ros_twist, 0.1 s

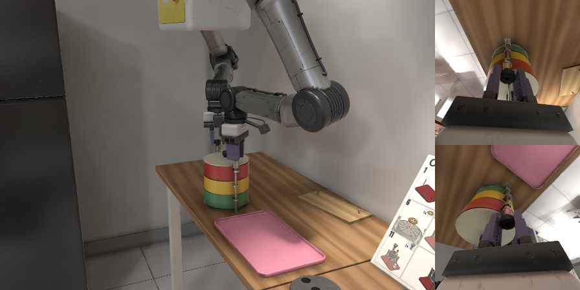R 80 -65 194, 0 0 -100, -72 -69 0, 26. L 93 111 196, 0 0 -100, 93 -36 0, 26. Base. Camera -414 -1140 562, 36 89 -27, 93 -38 -1

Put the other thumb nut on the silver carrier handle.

right_twist: {linear: {x: 0.000, y: 0.000, z: 0.000}, angular: {x: 0.00, y: 0.00, z: -1.99}}
right_gripper: {position: 0.000}
left_twist: {linear: {x: 0.007, y: 0.006, z: 0.004}, angular: {x: 0.00, y: 0.00, z: -2.00}}
left_gripper: {position: 0.000}
cmd_vel: {linear: {x: 0.000, y: 0.000}, angular: {z: 0.00}}
